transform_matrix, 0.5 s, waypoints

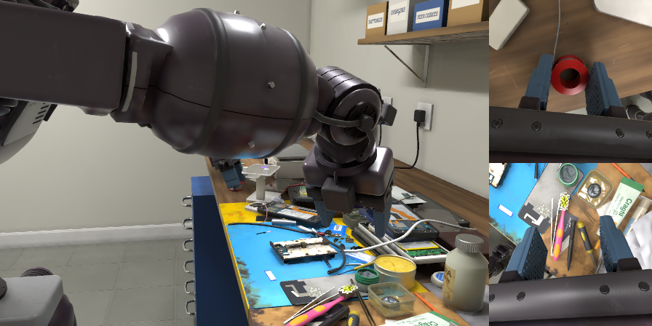R 749 -418 154, 32 39 -86, 77 -64 0, 60. L 675 235 26, 32 -15 -94, -43 -90 0, 39. Camera 529 -917 346, 14 96 -23, 99 -15 0
right matrix: 0.550 0.771 0.323 0.749 0.664 -0.637 0.392 -0.418 0.507 -0.001 -0.862 0.154; gripper: 0.060
left matrix: 0.847 -0.426 0.317 0.675 -0.400 -0.905 -0.147 0.235 0.350 -0.003 -0.937 0.026; gripper: 0.039

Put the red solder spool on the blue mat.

right matrix: 0.550 0.770 0.323 0.749 0.664 -0.638 0.391 -0.418 0.508 0.000 -0.862 0.154
left matrix: 0.847 -0.426 0.318 0.648 -0.399 -0.905 -0.147 0.235 0.350 -0.002 -0.937 0.030; gripper: 0.034
